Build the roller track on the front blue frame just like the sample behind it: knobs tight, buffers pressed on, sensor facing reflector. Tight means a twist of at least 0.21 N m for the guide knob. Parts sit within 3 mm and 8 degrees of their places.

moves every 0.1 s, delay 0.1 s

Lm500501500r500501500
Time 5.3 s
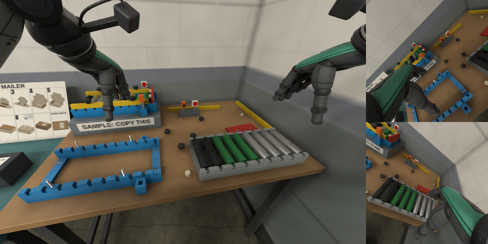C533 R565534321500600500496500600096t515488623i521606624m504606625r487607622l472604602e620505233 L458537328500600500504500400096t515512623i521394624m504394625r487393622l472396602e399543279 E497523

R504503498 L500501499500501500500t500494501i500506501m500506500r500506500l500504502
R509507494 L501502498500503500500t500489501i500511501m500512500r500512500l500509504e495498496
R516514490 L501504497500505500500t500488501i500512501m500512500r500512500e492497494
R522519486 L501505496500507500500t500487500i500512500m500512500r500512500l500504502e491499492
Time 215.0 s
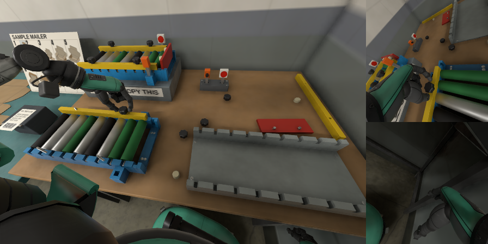C551 R581662236500600500540500592096t515488623i521606624m504606625r487607622l472604602e540575146 L442577331500600500414500450015t504473625i526430625m507456570r490459563l479460557e374532252 E524542

Lt510499499i491502500
Lt504492498i498509499
Lt501487498i501513498
Lt498489498i502511498
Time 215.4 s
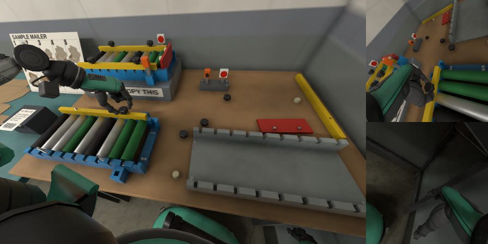C551 R580662236500600500540500592096t515488623i521606624m504606625r487607622l472604602e540575146 L442577331500600500414500450014t516473624i515431625m507456570r490459563l479460557e374532251 E524542

Li502510498
Lt497490498i503510498
Lt495489497i504511497
Lt494488498i505512497
Lt494487498i505512497
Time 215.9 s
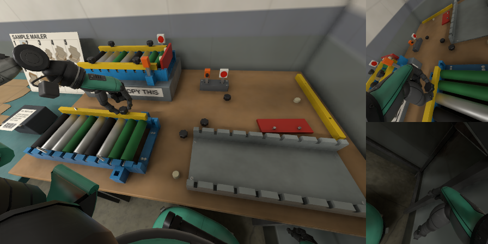C551 R580662236500600500540500592096t515488623i521606624m504606625r487607622l472604602e540575146 L442577331500600500414500450013t513471624i517432625m507456570r490459563l479460557e374532252 E524542

Lt495486498i505513497
Lt497485498i504514497
Lt499485498
Lt495497500i503503500
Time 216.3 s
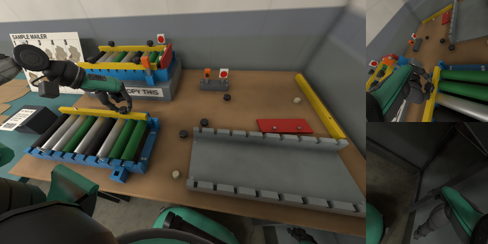C551 R580662236500600500540500592096t515488623i521606624m504606625r487607622l472604602e540575146 L442577331499600500414500450007t503468624i527435625m507456570r490459563l479460557e374532252 E524542

Lt496500500i504500500
Lt495502500i504498500
Lt500504500i501496500
Lt507508500i493493500
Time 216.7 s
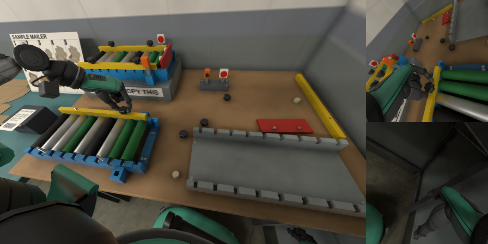C551 R580662236500600500540500592096t515488623i521606624m504606625r487607622l472604602e540575146 L442577331499600500414500450005t497466624i532437625m507456570r490459563l479460557e374532251 E524542

Lt515509500i486492500
Lt517508500i483494500
Lt513502499i489499499
Lt506495499i495506499
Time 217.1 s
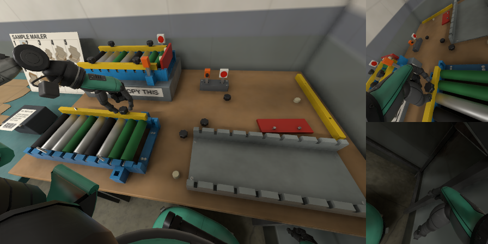C551 R580662236500600500540500592096t515488623i521606624m504606625r487607622l472604602e540575146 L442577331500600500414500450018t511475625i519428625m507456570r490459563l479460557e374532252 E524542

Lt502489498i500511498
Lt500488498i501512498
Lt498490498i502511498
Lt497490498
Lt496489498i504511498
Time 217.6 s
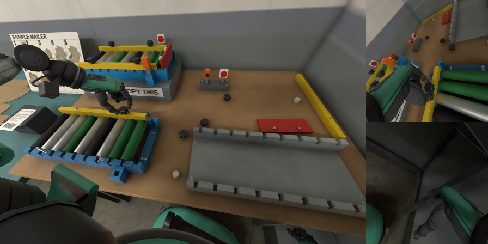C551 R581662236500600500540500592096t515488623i521606624m504606625r487607622l472604602e540575146 L442577331500600500413500450013t516472624i515432625m507456570r490459563l479460557e374532252 E524542

Lt495488498i506511498
Lt494487497i506512497
Lt494486498i505513497
Lt496485498i504514497
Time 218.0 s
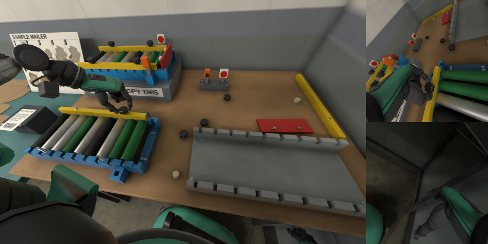C551 R580662236500600500540500592096t515488623i521606624m504606625r487607622l472604602e540575146 L442576331500600500414500450012t510471625i521432625m507456570r490459563l479460557e374532252 E524542

Lt498485498i502514497
hold
Lt496499500i503501500
Lt495502500i505498500
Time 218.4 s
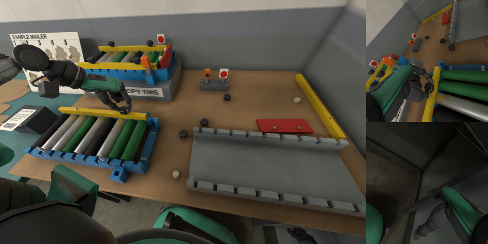C551 R580662236500600500540500592096t515488623i521606624m504606625r487607622l472604602e540575146 L442577331499600500414500450004t501466624i529438625m507456570r490459563l479460557e374532252 E524542

Lt496503500i503497500
Lt503506500i497493500
Lt512509500i488491500
Lt518508500i483493500
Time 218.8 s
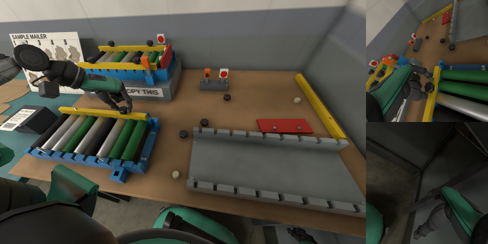C551 R580662236500600500540500592096t515488623i521606624m504606625r487607622l472604602e540575146 L442577331500600500414500450008t497469624i532434625m507456570r490459563l479460557e374532251 E524542

Lt515504500i486497500
Lt509498499i493503499
L500500500t503491498i499510498
Lt501488498i502513498
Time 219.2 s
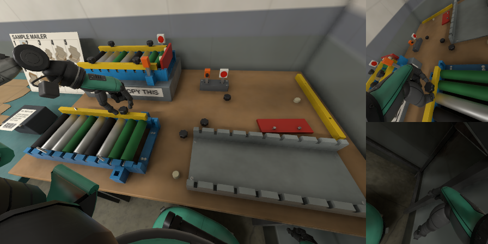C551 R580662236500600500540500592096t515488623i521606624m504606625r487607622l472604602e540575146 L442577331500600500414500450018t516475625i514428625m507456570r490459563l479460557e374532251 E524542

Lt498489498
Lt497490498i502510498
Lt496490498i503510498
Lt495489498i504511498
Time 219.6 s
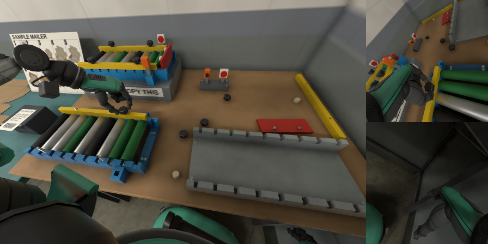C551 R580662236500600500540500592096t515488623i521606624m504606625r487607622l472604602e540575146 L442577331500600500414500450013t515472624i515432625m507456570r490459563l479460557e374532252 E524542

Lt495488498i506512498
Lt495487498i506512497
Lt496486498i505513497
Lt498485498i503513497
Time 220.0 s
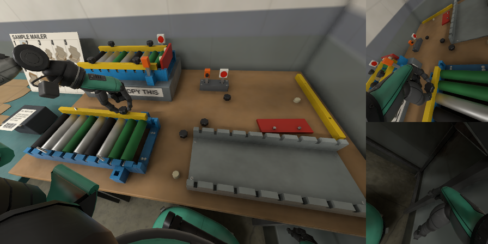C551 R580662236500600500540500592096t515488623i521606624m504606625r487607622l472604602e540575146 L442577331500600500414500450010t508470625i523434625m507456570r490459563l479460557e374532252 E524542

Lt499486498i500513497
Lt496497500i503502500
Lt495501500i504499500
Lt495502500i504498500
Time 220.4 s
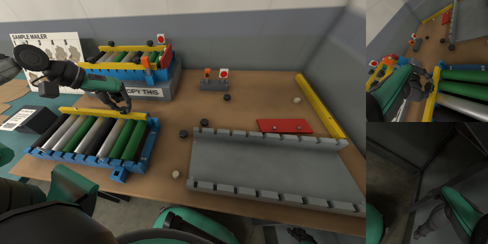C551 R580662236500600500540500592096t515488623i521606624m504606625r487607622l472604602e540575146 L442577331500600500414500450004t500466624i530438625m507456570r490459563l479460557e374532252 E524542

Lt500505500i499495500
Lt509508500i492492500
Lt517509500i485492500
Lt517507500i484494500
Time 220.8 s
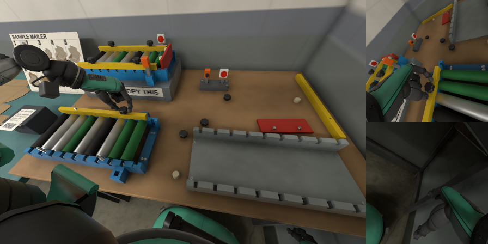C551 R581662236500600500540500592096t515488623i521606624m504606625r487607622l472604602e540575146 L442577331500600500414500450011t500470625i530432625m507456570r490459563l479460557e374532251 E524542

Lt511501499i490500499
L500500500t505493499i497507499
Lt502488497i501512498
Lt498488498i502512498
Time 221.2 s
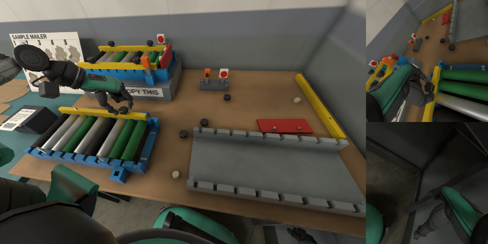C551 R580662236500600500540500592096t515488623i521606624m504606625r487607622l472604602e540575146 L442577331500600500414500450016t516474624i515430625m507456570r490459563l479460557e374532251 E524542

hold
Lt496490498i502510498
Lt496489498i504511498
Lt495489498i506511498
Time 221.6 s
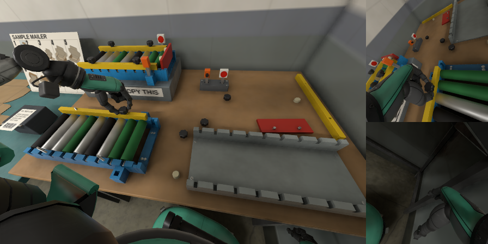C551 R580662236500600500540500592096t515488623i521606624m504606625r487607622l472604602e540575146 L442577331500600500414500450012t515471624i516432625m507456570r490459563l479460557e374532252 E524542

Lt495487497i506512497
Lt495486498i505513497
Lt496485498i503513497
Li501513497
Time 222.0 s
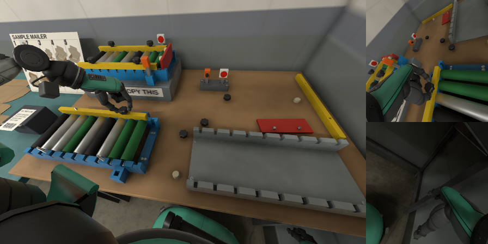C551 R580662236500600500540500592096t515488623i521606624m504606625r487607622l472604602e540575146 L442577331500600500414500450009t507469624i525434625m507456570r490459563l479460557e374532251 E524542

Lt495496500i503503500
Lt496499500i504501500
Lt495502500i504499500
Lt499503500i502497500
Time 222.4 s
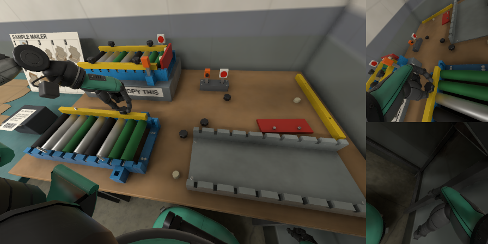C551 R580662236500600500540500592096t515488623i521606624m504606625r487607622l472604602e540575146 L442577331500600500414500450004t499466625i531437625m507456570r490459563l479460557e374532251 E524542

Lt505507500i495493500
Lt513509500i487491500
Lt518508500i483493500
Lt514503499i488498500
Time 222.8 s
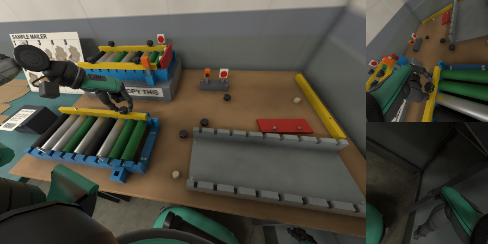C551 R581662236500600500540500592096t515488623i521606624m504606625r487607622l472604602e540575146 L442577331500600500414500450013t503472625i527430625m507456570r490459563l479460557e374532251 E524542

Lt507496499i494505499
Lt502490498i499511498
Lt501488498i501512498
Lt498490498i502511498
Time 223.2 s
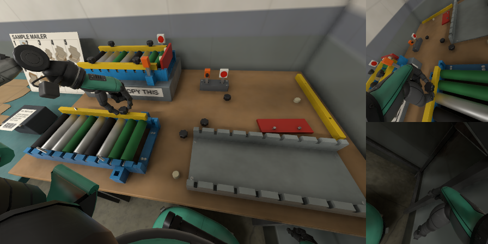C551 R580662236500600500540500592096t515488623i521606624m504606625r487607622l472604602e540575146 L442577331500600500414500450014t516472624i515431625m507456570r490459563l479460557e374532251 E524542

Lt497490498
Lt496490498i504510498
Lt495489498i505511498
Lt494488497i506512497
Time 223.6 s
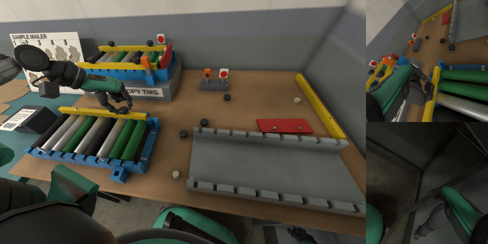C551 R580662236500600500540500592096t515488623i521606624m504606625r487607622l472604602e540575146 L442577331500600500414500450012t513471624i517432625m507456570r490459563l479460557e374532252 E524542

Lt495486498i506513497
Lt496486498i504513497
Lt498485498i502513497
Lt500486498i500513497
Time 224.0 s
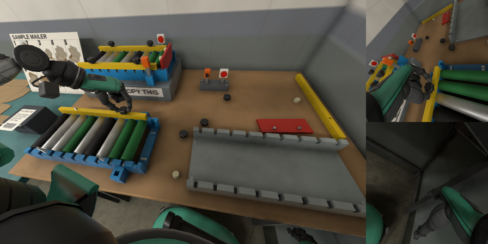C551 R580662236500600500540500592096t515488623i521606624m504606625r487607622l472604602e540575146 L442577331500600500414500450007t504468624i527436625m507456570r490459563l479460557e374532251 E524542

Lt496498500i504502500
Lt495501500i505499500
Lt496503500i503497500
Lt502506500i498494500
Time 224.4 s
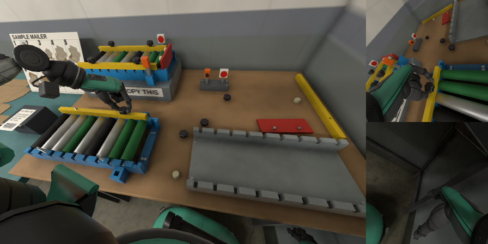C551 R580662236500600500540500592096t515488623i521606624m504606625r487607622l472604602e540575146 L442577331500600500414500450005t498467624i533437625m507456570r490459563l479460557e374532251 E524542

Lt510508500i489492500
Lt517508500i484492500
Lt516506500i485495500
Lt510499499i492502499
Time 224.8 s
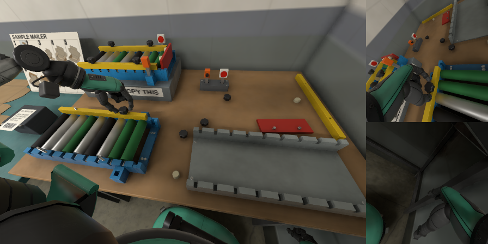C551 R580662236500600500540500592096t515488623i521606624m504606625r487607622l472604602e540575146 L442577331500600500414500450018t510475625i520428625m507456570r490459563l479460557e374532251 E524542

Lt504492499i498509499
Lt501488498i501513498
Lt498489498i501511498
Lt497490498
Lt497490498i503510498
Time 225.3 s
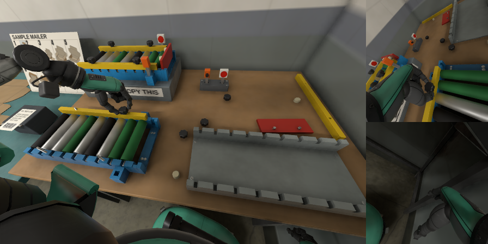C551 R580662236500600500540500592096t515488623i521606624m504606625r487607622l472604602e540575146 L442577331500600500414500450013t516472624i515432625m507456570r490459563l479460557e374532252 E524542

Lt496489498i505511498
Lt495488497i506511497
L500501500t494487497i506512497
Lt495486498i505513497
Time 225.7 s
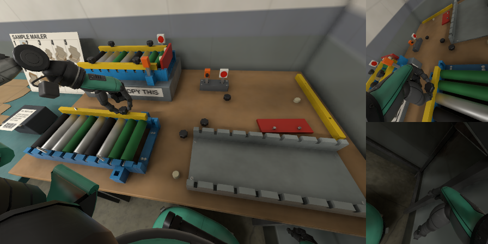C551 R580662236500600500540500592096t515488623i521606624m504606625r487607622l472604602e540575146 L442577331500600500414500450011t510471624i521433625m507456570r490459563l479460557e374532252 E524542

Lt497485498i503513497
Lt499485499i501513498
Lt496497500i503503500
Lt496500500i504500500
